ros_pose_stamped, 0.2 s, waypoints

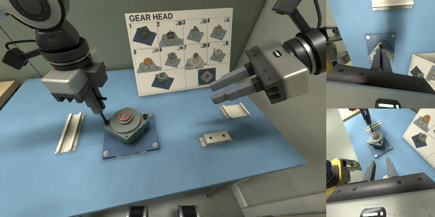R 329 -117 205, 12 76 -64, 99 -16 0, 30. L 336 157 150, 0 0 -100, 99 -10 0, 5. Base. Camera 118 -1 391, 66 0 -75, -1 -100 0
right_pose: {position: {x: 0.3288, y: -0.1167, z: 0.2052}, orientation: {x: -0.690, y: -0.588, z: -0.320, w: 0.275}}
right_gripper: {position: 0.0296}
left_pose: {position: {x: 0.3363, y: 0.1571, z: 0.1499}, orientation: {x: 0.743, y: 0.669, z: 0.000, w: 0.001}}
left_gripper: {position: 0.0053}
base: {forward: 0.0000, left: 0.0000, turn_left: 0.000}

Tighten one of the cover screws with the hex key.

right_pose: {position: {x: 0.3289, y: -0.1166, z: 0.2056}, orientation: {x: -0.689, y: -0.589, z: -0.320, w: 0.275}}
left_pose: {position: {x: 0.3362, y: 0.1571, z: 0.1459}, orientation: {x: 0.740, y: 0.673, z: 0.002, w: 0.002}}
left_gripper: {position: 0.0000}
base: {forward: -0.0002, left: 0.0000, turn_left: 0.000}
